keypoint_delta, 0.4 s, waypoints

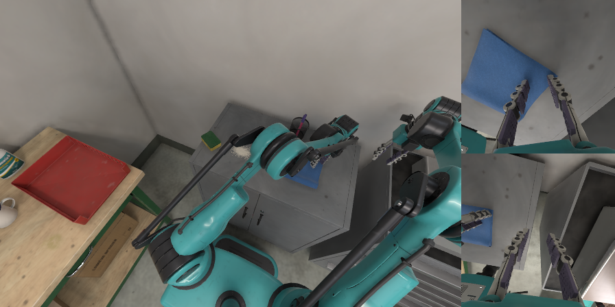R 601 658 403, 0 100 0, 90 0 -43, 41. L 407 790 459, 0 100 0, 93 0 37, 40. Camera 816, 0 84 54, 100 0 0

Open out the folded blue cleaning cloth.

R499500500501500499501499499 L500502500491500496509500504
